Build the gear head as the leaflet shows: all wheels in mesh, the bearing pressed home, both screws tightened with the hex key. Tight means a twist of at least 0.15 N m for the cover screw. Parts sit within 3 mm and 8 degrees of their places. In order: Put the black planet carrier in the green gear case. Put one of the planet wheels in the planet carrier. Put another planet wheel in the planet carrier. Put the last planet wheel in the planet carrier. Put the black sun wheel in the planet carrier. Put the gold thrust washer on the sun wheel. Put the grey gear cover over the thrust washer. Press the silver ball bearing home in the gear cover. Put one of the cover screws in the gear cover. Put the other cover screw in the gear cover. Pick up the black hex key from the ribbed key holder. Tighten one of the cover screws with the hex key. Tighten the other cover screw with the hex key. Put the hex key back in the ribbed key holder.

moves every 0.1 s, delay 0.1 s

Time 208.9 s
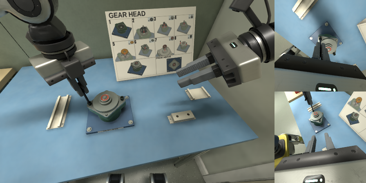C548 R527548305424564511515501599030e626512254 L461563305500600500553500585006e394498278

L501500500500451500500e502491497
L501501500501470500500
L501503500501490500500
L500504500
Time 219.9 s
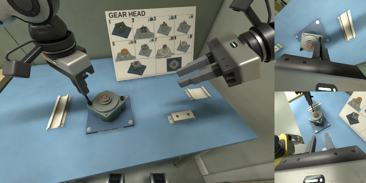C548 R527548305424564511515501599030e626512254 L461563306500600500405500532006e392514284

L500500499500448500500e500491497
L499500500500448500500e500493497
L499501500500447500500e500495498
L499500500500447500500e500494498
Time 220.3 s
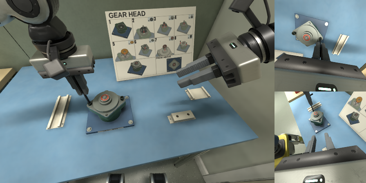C548 R527548305424564511515501599030e626512254 L460564306500600500412500453006e392511282

L499500500500447500500e500494498
L500500500500447500500e500494498
L500501499500447500500e500494498
L500500499500448500500e501494498
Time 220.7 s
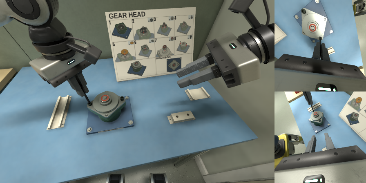C548 R527549305424564511515501599030e626512254 L460564305500600500464500407006e392508282

L500500499500448500500e501494498
L500500500500447500500e501494497
L500500500500447500500e501493497
L500499500500447500500e501493498
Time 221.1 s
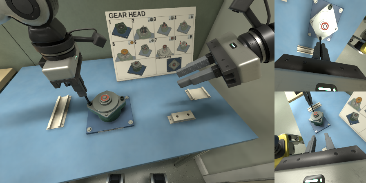C548 R527548305424564511515501599030e626512254 L460563305500600501542501409006e393505281

L500499499500447499500e501493498
L500500499500447499500e501493498
L501500500500447500500e502492498
L501500500499447500500e503492498
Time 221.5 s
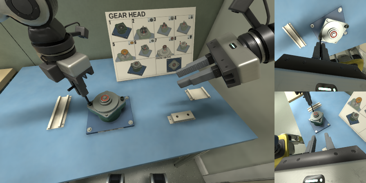C548 R527549305424564511515501599030e626513254 L460564305500600500598500479006e393502280

L501500500500447500500e503492497
L501500500500447500500e502492497
L500500499500448500500e502492497
L500500500500448500500e502491497
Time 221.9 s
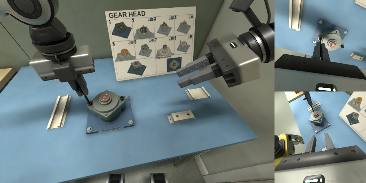C548 R527548305424564511515501599030e626512254 L461564305500600500588500548006e394498278

L501500501500447500500e503491497
L501499501500447500500e504491497
L500500500500451500500e503491497
L500502500501470500500
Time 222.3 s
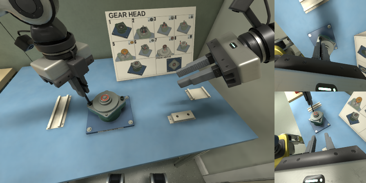C548 R527548305424564511515501599030e626512254 L461564305500600500527500596006e396494277

L499503500500490500500
L500504501500498500500
L500504500
hold
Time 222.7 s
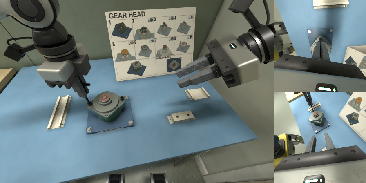C548 R527549305424564511515501599030e626512254 L461566305500600500509500600006e396494277

L500501500
hold
hold
L500500500500523500500
L500500499500546500500
